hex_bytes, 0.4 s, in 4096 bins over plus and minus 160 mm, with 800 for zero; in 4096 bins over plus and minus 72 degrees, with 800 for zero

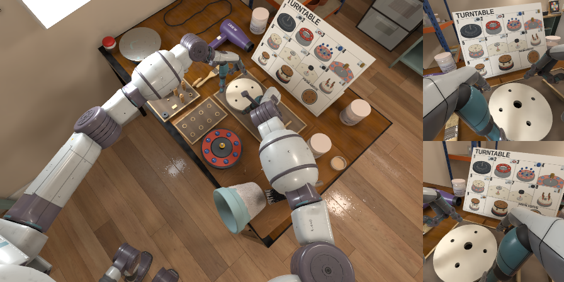R 183 879 494, -28 91 32, 76 0 65, 84, tips 21 -14 151, 22 127 154, 8 54 93. L 88 880 603, 27 91 -32, -76 0 -65, 83, tips 22 14 152, 21 -125 154, 8 -54 93. Base. Camera 1695, -1 94 34, 100 1 0

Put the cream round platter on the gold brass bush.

7EB8058318008008004978008008008008008008008008007F17FE8218008008004CB800800800800800800800800800800800800
